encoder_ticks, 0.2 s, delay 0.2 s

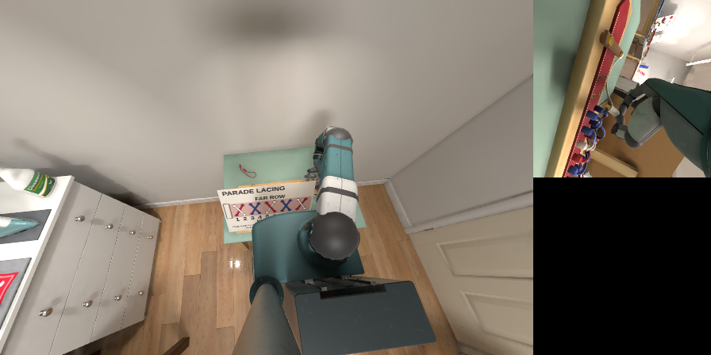R joints 21 93 55 102 106, 396 -97 77, -44 79 -43, -87 -49 0, 0, tips 18 35 107, 21 49 107, 6 45 63. Torso joints 833. Base. Head -6 63. Camera 4 167 965, 45 -4 -89, -10 -100 0
2285,3107,2669,3209,3255,0,18,35,107,21,49,107,6,45,63,833,0,0,2048,1984,2766

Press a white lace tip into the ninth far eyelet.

2286,3144,2623,3217,3255,0,19,41,104,21,43,103,6,45,63,833,0,0,2048,1984,2765
